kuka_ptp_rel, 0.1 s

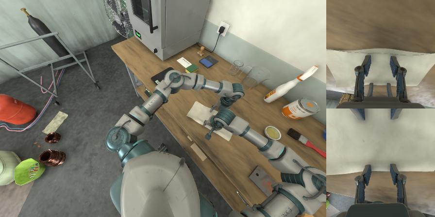R joints 98 26 -93 114 -97 86 -100, 439 -33 920, 15 2 -99, 15 -99 0, 47. L joints 103 7 -103 68 -74 84 66, 554 -15 922, -7 -1 -100, 13 -99 0, 48. Torso joints 305. Base. Camera 84 41 1588, 34 31 -89, 66 -75 0

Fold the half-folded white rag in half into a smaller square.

R: PTP_REL {A1 -0.18, A2 -0.01, A3 -0.14, A4 -0.04, A5 -0.23, A6 -0.14, A7 0.00}
L: PTP_REL {A1 -0.18, A2 -0.08, A3 -0.08, A4 -0.15, A5 -0.10, A6 -0.13, A7 -0.08}
